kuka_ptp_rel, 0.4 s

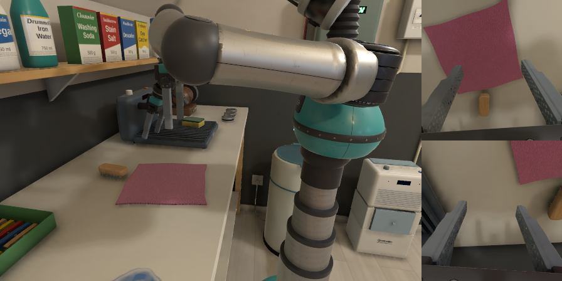R joints 80 32 -81 82 65 -81 60, 553 -126 106, 34 -2 -94, 16 99 4, 68. L joints 97 32 -80 101 -82 102 -110, 394 71 218, 0 0 -100, 0 100 0, 80. Torso joints 288. Camera 190 658 391, 17 -92 -35, -98 -19 1

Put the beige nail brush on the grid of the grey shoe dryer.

R: PTP_REL {A1 -0.23, A2 -14.89, A3 -2.01, A4 -8.75, A5 -7.52, A6 2.47, A7 6.61}
